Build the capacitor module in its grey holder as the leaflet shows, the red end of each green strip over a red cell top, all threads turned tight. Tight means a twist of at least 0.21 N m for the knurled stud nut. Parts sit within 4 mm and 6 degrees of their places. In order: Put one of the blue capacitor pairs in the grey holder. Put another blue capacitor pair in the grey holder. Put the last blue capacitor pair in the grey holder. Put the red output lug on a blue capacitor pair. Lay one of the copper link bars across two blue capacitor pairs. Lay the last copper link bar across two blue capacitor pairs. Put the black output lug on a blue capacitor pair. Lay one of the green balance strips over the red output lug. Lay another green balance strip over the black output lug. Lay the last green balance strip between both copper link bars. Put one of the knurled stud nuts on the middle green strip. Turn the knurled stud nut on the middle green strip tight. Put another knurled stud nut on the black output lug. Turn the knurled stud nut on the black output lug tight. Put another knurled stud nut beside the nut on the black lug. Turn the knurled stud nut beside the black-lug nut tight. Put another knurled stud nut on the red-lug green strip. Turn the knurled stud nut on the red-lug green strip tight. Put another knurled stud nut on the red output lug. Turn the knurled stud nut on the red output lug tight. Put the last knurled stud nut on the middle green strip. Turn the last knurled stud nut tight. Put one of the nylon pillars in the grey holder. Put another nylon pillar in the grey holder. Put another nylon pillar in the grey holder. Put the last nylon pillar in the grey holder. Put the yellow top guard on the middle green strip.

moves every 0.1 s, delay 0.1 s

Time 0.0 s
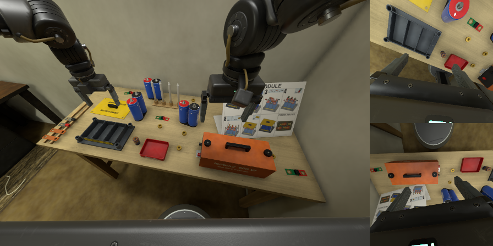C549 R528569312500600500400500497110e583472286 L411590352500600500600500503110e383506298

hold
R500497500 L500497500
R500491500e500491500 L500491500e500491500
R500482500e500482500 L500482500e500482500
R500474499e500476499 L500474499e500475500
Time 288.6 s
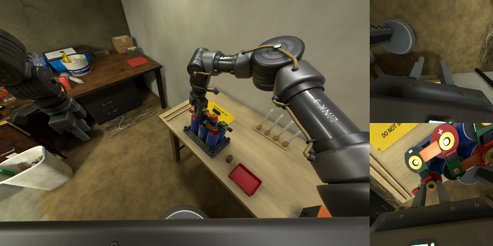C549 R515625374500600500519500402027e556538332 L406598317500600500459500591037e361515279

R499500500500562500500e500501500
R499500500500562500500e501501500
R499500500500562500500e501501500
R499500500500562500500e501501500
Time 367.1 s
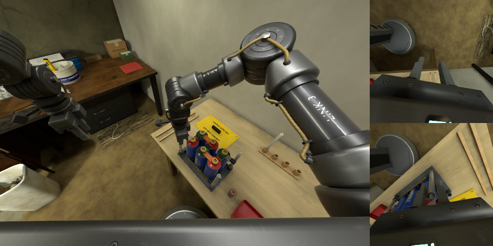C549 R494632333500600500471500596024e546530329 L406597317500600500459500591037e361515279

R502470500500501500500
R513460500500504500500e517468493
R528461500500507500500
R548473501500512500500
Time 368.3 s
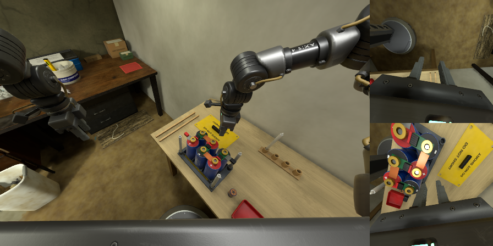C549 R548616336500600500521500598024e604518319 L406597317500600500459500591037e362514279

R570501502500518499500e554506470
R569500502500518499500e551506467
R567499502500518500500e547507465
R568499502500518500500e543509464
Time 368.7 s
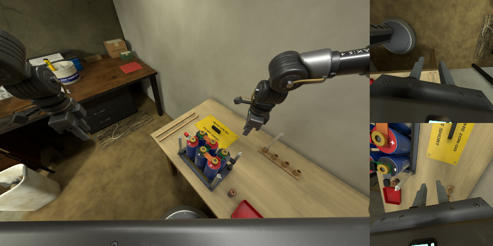C549 R576616338500600500545500589024e625520306 L406597317500600500459500591037e361515279

R569500502500518499500e538510465
R568501502500518499500e532510467
R565502502500517499500
R552505501500514499500
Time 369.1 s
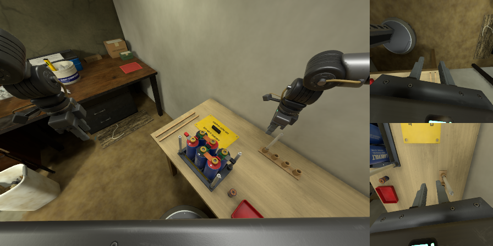C549 R603616339500600500566500575024e639525293 L406597317500600500459500591037e361514279

R536507501500510499500
R519505501
R507502501500502500500
hold
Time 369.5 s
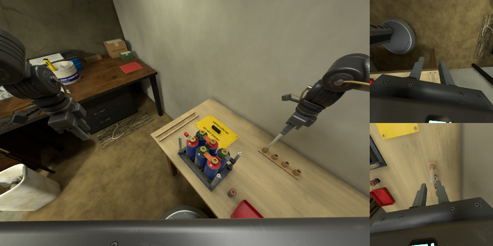C549 R617618340500600500575500567024e643528289 L406597317500600500459500591037e361514279

R500500500
hold
hold
R499512501500500499503
R498524502e501517507
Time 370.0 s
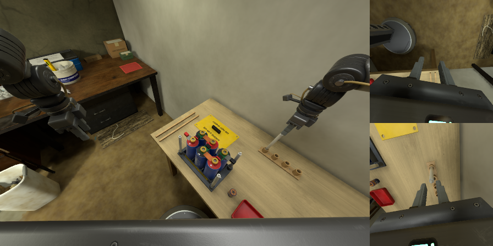C549 R617618340500600500575500566024e643528290 L406597317500600500459500591037e361514279

R499532501
R501531501
R501524500e502519503
R500515500
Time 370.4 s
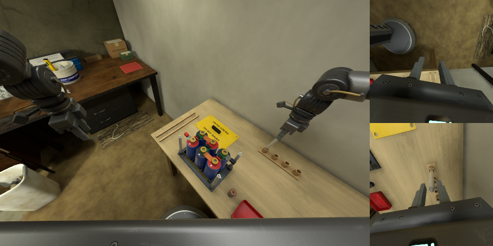C549 R617631340501600499575500566027e643537292 L406598317500600500459500591037e361515279

R499507499
hold
hold
hold
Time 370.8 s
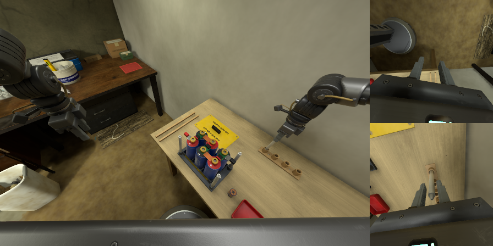C549 R617633340501600500575500566027e643538292 L406597317500600500459500591037e361514279

R501500500500500500473
hold
hold
hold
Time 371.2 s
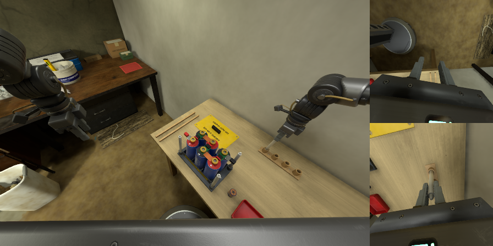C549 R617633340501600500575500566013e643538292 L406597317500600500459500591037e361514279

R499497500
R499485500
R496472501
R478468504
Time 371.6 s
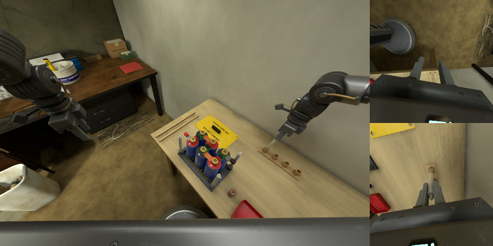C549 R616628340501600500575500566013e643536291 L406597317500600500459500591037e361514279

R456473508
R441484511500499500500
R435492513e467488536
R433497513e462490538
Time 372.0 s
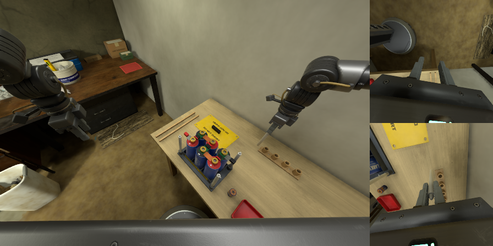C549 R596621344501600500574499567013e634531302 L406597317500600500459500591037e362514279

R434498512500500501500e459493537
R434498512e455496536
R433498513e451497535
R433498513e448497532
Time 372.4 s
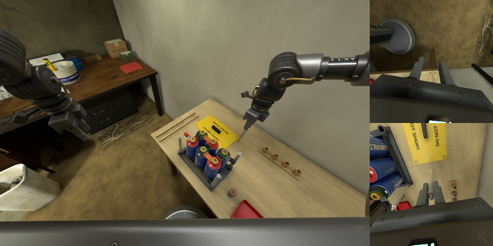C549 R569620348501600500574500567013e615528317 L406597317499600500459500591037e361514279

R433499513e446498529
R433499513
R434498513
R435499512
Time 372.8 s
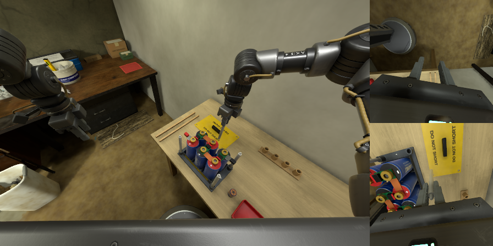C549 R542620353501600500574500567013e592528327 L406597317500600500459500591037e362515279

R438499512
R450504509
R466508506
R484507503501500501500
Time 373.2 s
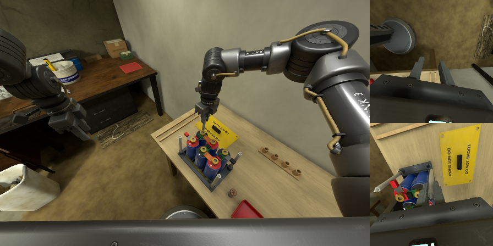C549 R521621356501600500574500567013e573531331 L407598317500600500459500591037e362515279

R496503502
R501501500
hold
hold
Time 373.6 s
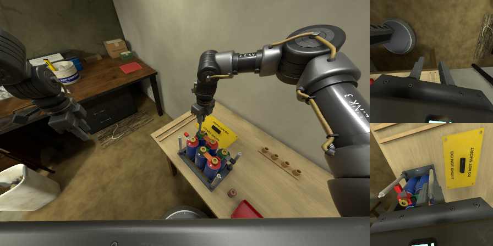C549 R519622357500600501574500567013e571531331 L406597317500600500459500591037e361515279

hold
R500500500
R501501501
R501503501
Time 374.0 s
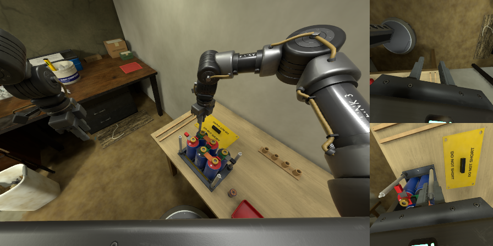C549 R520622357500600501574500567013e572532331 L406597317500600500459500591037e362515279

R501504500
R500505500
R500505500
R500506500
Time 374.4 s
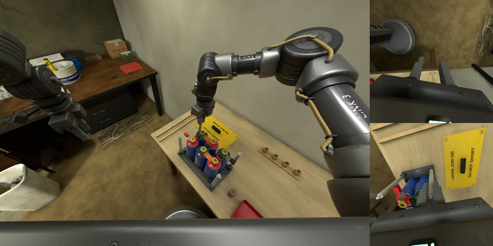C549 R520624357500600500574500567013e572533331 L406597317500600500459500591037e362515279

R501506500
R501506500
R500505500
R500505499
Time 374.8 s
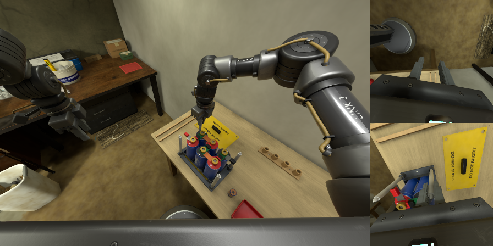C549 R520626357499600500574500567013e571535332 L406597317500600500459500591037e361515279

R500506500
R500506500
R500505500
R500505500
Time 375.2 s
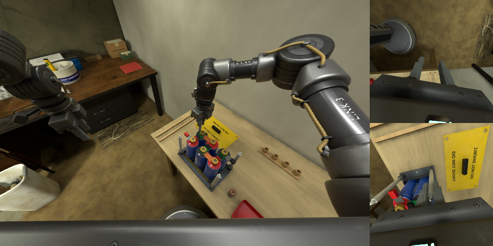C549 R520629357500600500574500567013e571536332 L406597317500600500459500591037e361515279

R500505500
R500506500
R500506500
R500506500
